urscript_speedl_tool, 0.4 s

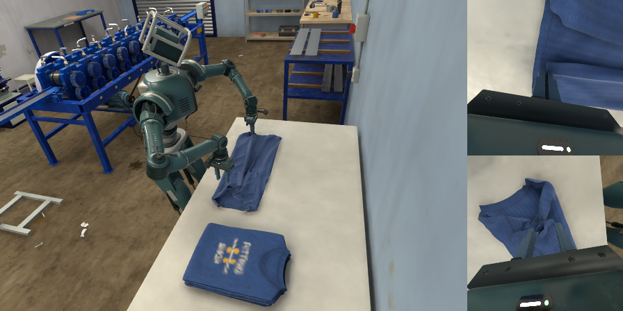R -114 913 1098, -1 100 -1, -88 0 48, 40. L 51 982 1619, 1 100 -1, -28 -1 -96, 3. Base. Camera 1817, -4 58 81, 100 7 0

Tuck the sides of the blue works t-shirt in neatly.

speedl(in_tool([-0.062, 0.023, 0.072, 0.00, 0.00, -0.42]), a=5) # right
rq_move(163) # right
speedl(in_tool([0.000, 0.000, 0.000, 0.00, 0.00, 0.00]), a=5) # left
rq_move(255) # left
set_base([0.000, 0.000, 0.000])
